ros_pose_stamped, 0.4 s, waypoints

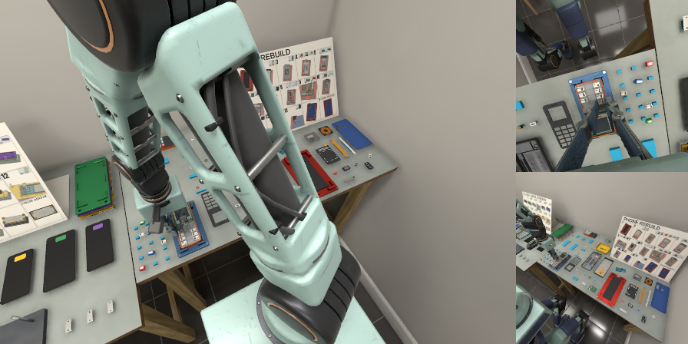R 346 167 45, 0 0 -100, 2 100 0, 17. Base. Camera -13 101 660, 55 -28 -78, -45 -89 0
pose: {position: {x: 0.3464, y: 0.1674, z: 0.0445}, orientation: {x: 0.010, y: 1.000, z: -0.001, w: 0.000}}
gripper: {position: 0.0174}
base: {forward: 0.0000, left: 0.0000, turn_left: 0.000}

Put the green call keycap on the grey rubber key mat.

pose: {position: {x: 0.3595, y: 0.1818, z: 0.0591}, orientation: {x: 0.010, y: 1.000, z: 0.000, w: 0.000}}
gripper: {position: 0.0176}
base: {forward: -0.0001, left: 0.0001, turn_left: 0.000}
